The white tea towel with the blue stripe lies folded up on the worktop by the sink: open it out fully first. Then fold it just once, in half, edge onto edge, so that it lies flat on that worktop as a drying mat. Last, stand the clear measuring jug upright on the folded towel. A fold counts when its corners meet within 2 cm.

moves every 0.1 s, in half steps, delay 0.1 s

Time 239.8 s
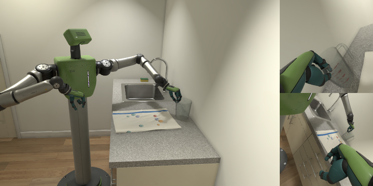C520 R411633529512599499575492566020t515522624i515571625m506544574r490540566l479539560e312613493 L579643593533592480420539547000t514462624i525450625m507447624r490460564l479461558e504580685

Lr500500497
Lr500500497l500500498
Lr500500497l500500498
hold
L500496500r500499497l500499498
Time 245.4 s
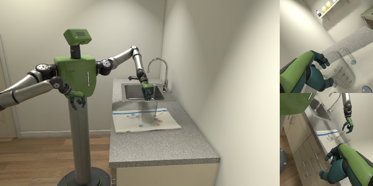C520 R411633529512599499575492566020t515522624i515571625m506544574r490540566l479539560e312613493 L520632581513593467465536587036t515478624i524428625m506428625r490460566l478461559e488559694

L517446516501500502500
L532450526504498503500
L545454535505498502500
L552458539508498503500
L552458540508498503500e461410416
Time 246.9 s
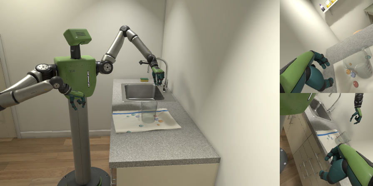C520 R411633529512599499575492566020t515522624i515571625m506544574r490540566l479539560e312613493 L539610597510597476461526589036t515478624i524428625m506428625r490460566l478461559e471521671

hold
hold
hold
hold
hold
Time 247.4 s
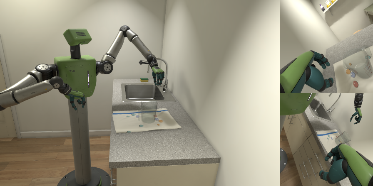C520 R411633529512599499575492566020t515522624i515571625m506544574r490540566l479539560e312613493 L539610597510597476461526589036t515478624i524428625m506428625r490460566l478461559e471521671

done
